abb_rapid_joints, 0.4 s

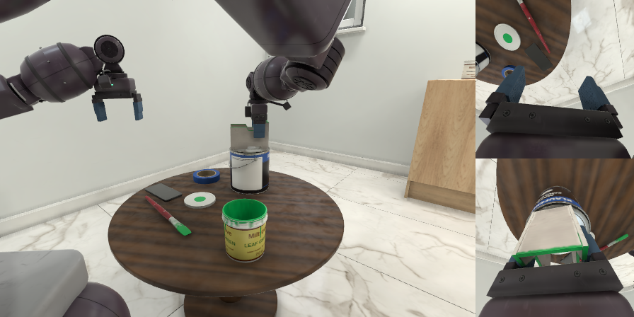R joints 74 57 -29 68 61 -86 -71, 810 -401 636, 0 0 -100, -100 3 0, 70. L joints 79 28 -37 105 46 -115 66, 657 19 725, 0 -1 -100, 0 100 -1, 94. Torso joints 60. Camera -69 -290 816, 95 -4 -30, -4 -100 -2
T_ROB_R: MoveAbsJ [74.4,57.3,-29.3,68.4,60.5,-85.8,-71.4], vmax, fine, tool0;
T_ROB_R: g_MoveTo 69.9;
T_ROB_L: MoveAbsJ [79.3,28.3,-37.0,105.2,46.2,-115.1,65.8], vmax, fine, tool0;
T_ROB_L: g_MoveTo 94.0;
Set_torso [59.6];

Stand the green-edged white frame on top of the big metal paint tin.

T_ROB_R: MoveAbsJ [74.4,57.4,-29.5,68.8,60.1,-86.0,-71.0], vmax, fine, tool0;
T_ROB_R: g_MoveTo 93.9;
